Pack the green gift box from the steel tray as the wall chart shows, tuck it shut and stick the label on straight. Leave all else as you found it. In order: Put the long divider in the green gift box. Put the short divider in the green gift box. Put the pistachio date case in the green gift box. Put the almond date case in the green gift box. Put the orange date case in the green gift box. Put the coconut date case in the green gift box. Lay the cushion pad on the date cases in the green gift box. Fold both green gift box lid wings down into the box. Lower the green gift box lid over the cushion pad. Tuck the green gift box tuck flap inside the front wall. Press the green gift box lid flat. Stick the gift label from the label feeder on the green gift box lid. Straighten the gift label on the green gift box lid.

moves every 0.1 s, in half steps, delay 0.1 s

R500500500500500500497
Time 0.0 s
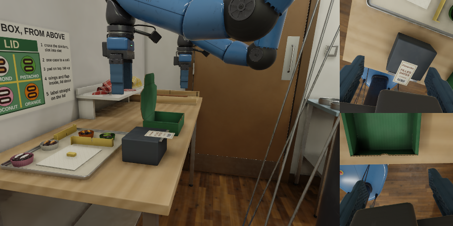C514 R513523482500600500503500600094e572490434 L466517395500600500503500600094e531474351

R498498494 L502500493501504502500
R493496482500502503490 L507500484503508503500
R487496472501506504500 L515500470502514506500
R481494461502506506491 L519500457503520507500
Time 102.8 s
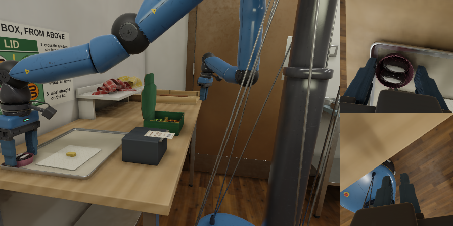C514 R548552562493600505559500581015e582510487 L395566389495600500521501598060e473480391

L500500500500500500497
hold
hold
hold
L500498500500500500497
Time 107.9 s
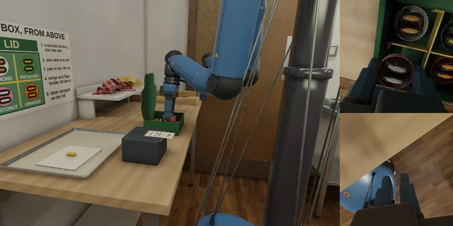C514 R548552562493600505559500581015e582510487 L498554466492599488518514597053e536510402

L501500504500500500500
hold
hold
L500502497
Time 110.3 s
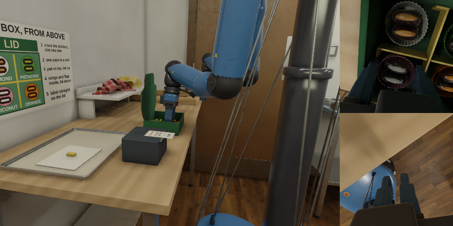C514 R548552562493600505559500581015e582510487 L498563467493599487518514597053e536510402

hold
hold
L501500502500500500505
L500500503500500500504
hold
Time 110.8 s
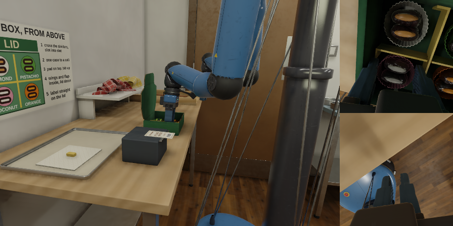C514 R548552562493600505559500581015e582510487 L498564467493599487518514597053e536510402

hold
hold
hold
hold
L502486499
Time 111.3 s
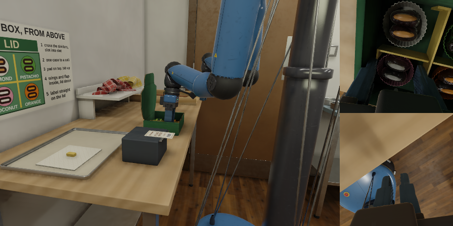C514 R548552562493600505559500581015e582510487 L498564467493599487518514597057e536510403

L502472499
L501462502
L500456500
L498458494502500499500
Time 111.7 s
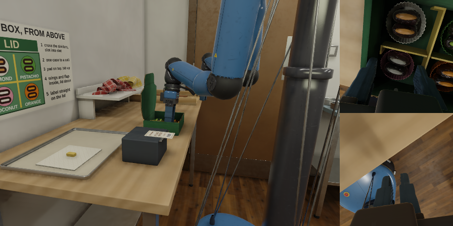C514 R548552562493600505559500581015e582510487 L498559467493599487518514597057e536510403

L496464488504500499500
L492474481507500499500
L490484475509500498500
L495492481507500499500
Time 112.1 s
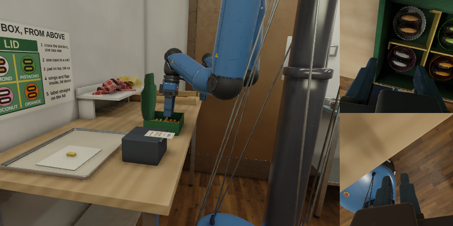C514 R548552563493600505559500581015e582510487 L497551465493599491518510598057e537510401

L498498494503500500500
hold
hold
L499496486502500499503
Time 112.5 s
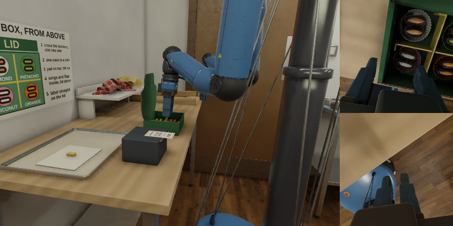C514 R548552562493600505559500581015e582510487 L496550463494600494518507598057e538510398

L496494470503500497495
L493492457503500497500
L489490448504500499488
L484488439506500498500
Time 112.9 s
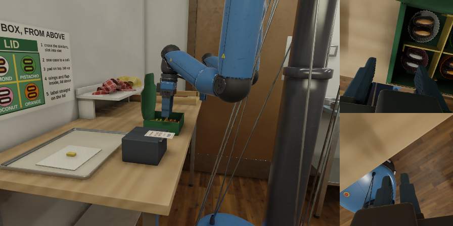C514 R548552562493600505559500581015e582510487 L495549457495600496518505598060e540510394

L478486431506500498495
L471490429
L465494428502500499496
L456498430
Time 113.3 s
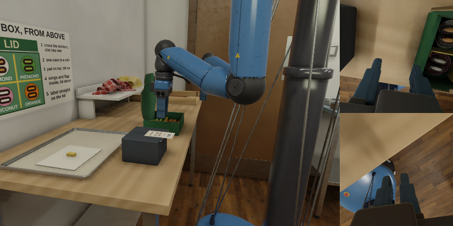C514 R548552562493600505559500581015e582510487 L491546442496600500518500598044e546510387

L447500435500502500496
L439500437498504501500
L431498440498504501497
L426500444498504501500
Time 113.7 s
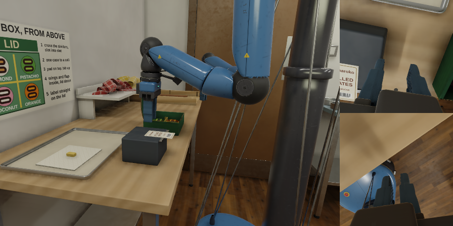C514 R548552562493600505559500581015e582510487 L479546427497600501520499598036e548510389

L422500448
L420500452498502501500
L420502454497502500496
L419508457
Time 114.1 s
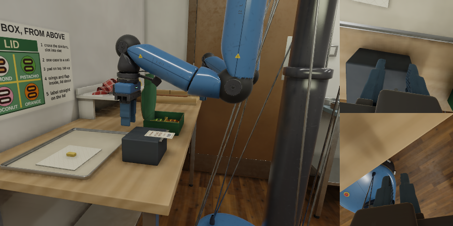C514 R548552562493600505559500581015e582510487 L463546415497600502522499598033e538510394

L418512458499500498500
L417518461497500497500
L418524466497500497500
L425526473
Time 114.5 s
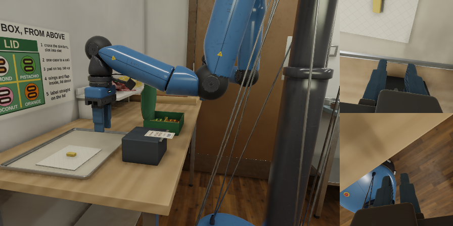C514 R548552562493600505559500581015e582510487 L445549406499600501522500597029e523508395

L431526481500500500503
L443528487
L454530491498500501500
L466528496
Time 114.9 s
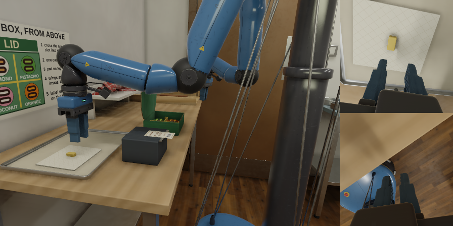C514 R548552562493600505559500581015e582510487 L430555401501600501522499597029e509505395

L476522499498500501503
L486512498500500500496
hold
hold
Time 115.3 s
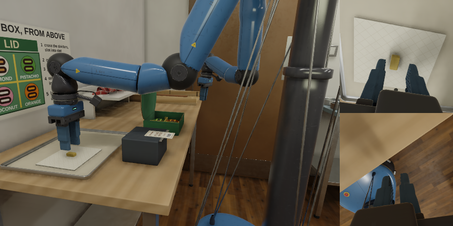C514 R548552562493600505559500581015e582510487 L424560400501600500522500597033e504502395

L503500500500500503505
hold
L500500500500500500500
hold
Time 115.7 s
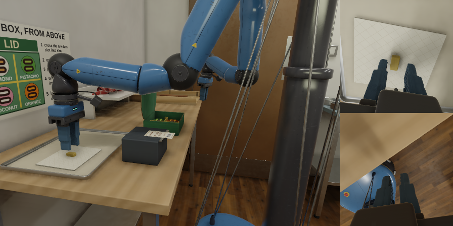C514 R548552562493600505559500581015e582510487 L425561400500600500522500597028e504503395

hold
hold
L500500500500500500496
L502504499
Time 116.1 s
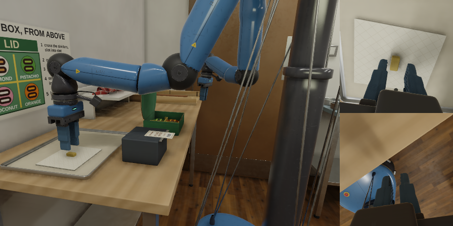C514 R548552562493600505559500581015e582510487 L424561400500600500522500597028e504503395

L502508499
L502510499500500500506
L502508499
L502508499
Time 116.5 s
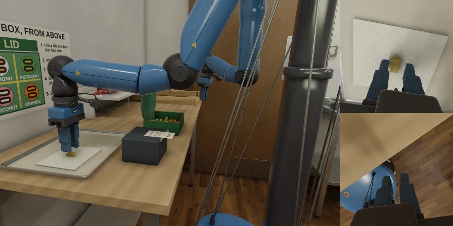C514 R548552562493600505559500581015e582510487 L425562400500600500522500597024e504503395

L500508500
L500508500
L500506500
L500508500
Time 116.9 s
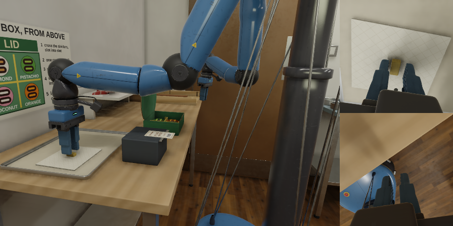C514 R548552562493600505559500581015e582510487 L425564400500600500522500597024e504503395

L500508500
L500508500
L499508498
L499508498
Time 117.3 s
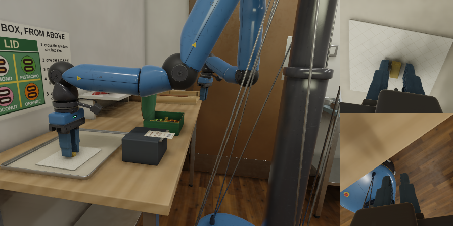C514 R548552562493600505559500581015e582510487 L425566400500600500522500597024e504503395

L500506500
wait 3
L500498500500500500495
hold
L500500500
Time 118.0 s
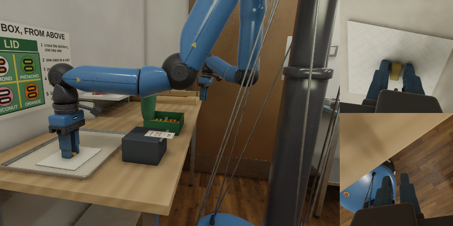C514 R548552562493600505559500581015e582510487 L424567400500600500522500597024e504502395

hold
L502500499500500500495
hold
L500498500500500500495
